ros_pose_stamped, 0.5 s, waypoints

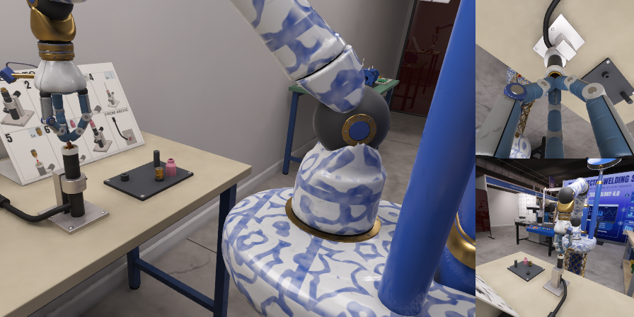R 587 101 200, 0 0 -100, 14 -99 0, 0, tips 0 -6 146, 7 4 147, -8 5 146. Camera -16 543 450, 40 -83 -38, -88 -46 7
pose: {position: {x: 0.5874, y: 0.1006, z: 0.2002}, orientation: {x: -0.998, y: -0.069, z: -0.001, w: 0.000}}
gripper: {position: 0.0000}
thumb: {thumb_x: 0.0000, thumb_y: -0.0063, thumb_z: 0.1462}
index: {index_x: 0.0066, index_y: 0.0041, index_z: 0.1465}
middle: {middle_x: -0.0084, middle_y: 0.0048, middle_z: 0.1461}

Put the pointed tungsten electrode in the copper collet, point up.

pose: {position: {x: 0.5863, y: 0.0965, z: 0.2353}, orientation: {x: -0.997, y: -0.078, z: -0.017, w: -0.003}}
gripper: {position: 0.0121}
thumb: {thumb_x: 0.0000, thumb_y: -0.0147, thumb_z: 0.1461}
index: {index_x: 0.0129, index_y: 0.0074, index_z: 0.1465}
middle: {middle_x: -0.0145, middle_y: 0.0085, middle_z: 0.1460}
